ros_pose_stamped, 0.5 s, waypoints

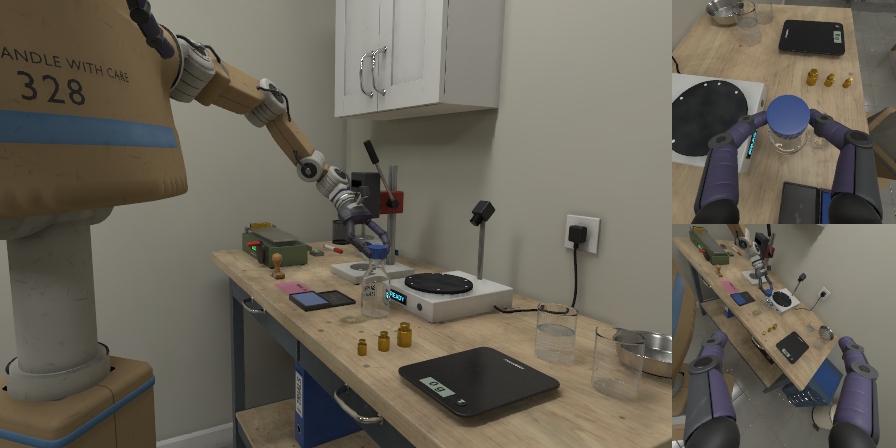R 278 -14 525, 21 87 -45, 93 -4 36, 126, tips 0 -74 146, 0 74 147. L 336 582 158, 63 -44 -64, -57 -82 1, 39, tips 0 33 146, 0 -23 146. Camera 558 -469 380, -29 94 -15, 95 30 1
right_pose: {position: {x: 0.2777, y: -0.0143, z: 0.5254}, orientation: {x: -0.549, y: -0.653, z: -0.468, w: 0.231}}
right_gripper: {position: 0.1261}
right_thumb: {thumb_x: 0.0000, thumb_y: -0.0744, thumb_z: 0.1461}
right_index: {index_x: 0.0000, index_y: 0.0736, index_z: 0.1467}
left_pose: {position: {x: 0.3364, y: 0.5823, z: 0.1579}, orientation: {x: 0.864, y: -0.269, z: 0.405, w: 0.130}}
left_gripper: {position: 0.0387}
left_thumb: {thumb_x: 0.0000, thumb_y: 0.0325, thumb_z: 0.1457}
left_index: {index_x: 0.0000, index_y: -0.0228, index_z: 0.1460}

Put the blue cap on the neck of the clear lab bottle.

right_pose: {position: {x: 0.2768, y: -0.0170, z: 0.5256}, orientation: {x: -0.549, y: -0.653, z: -0.468, w: 0.231}}
left_pose: {position: {x: 0.3360, y: 0.5806, z: 0.1391}, orientation: {x: 0.865, y: -0.269, z: 0.405, w: 0.128}}
left_gripper: {position: 0.0239}
left_thumb: {thumb_x: 0.0000, thumb_y: 0.0033, thumb_z: 0.1360}
left_index: {index_x: 0.0000, index_y: 0.0169, index_z: 0.1249}
